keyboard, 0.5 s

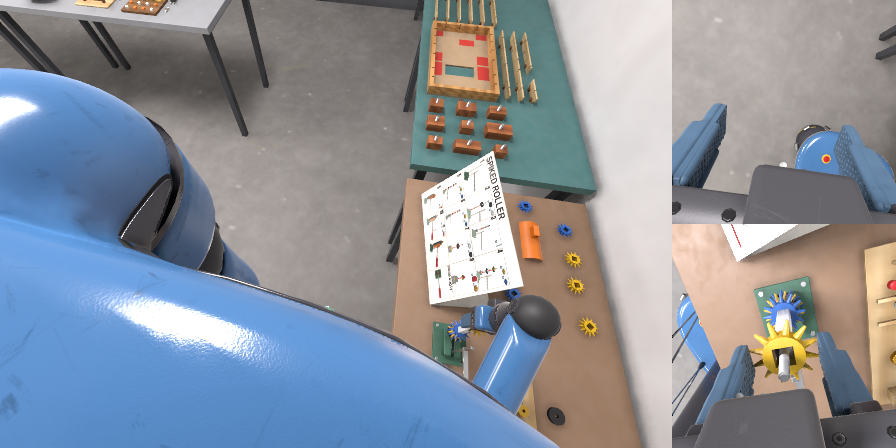R 348 752 105, 2 100 8, 97 0 -23, 56. L -365 690 334, 8 91 41, 98 0 -19, 94. Base. Camera 1747, 0 89 45, 100 0 0

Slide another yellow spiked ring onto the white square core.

R> f8 x6
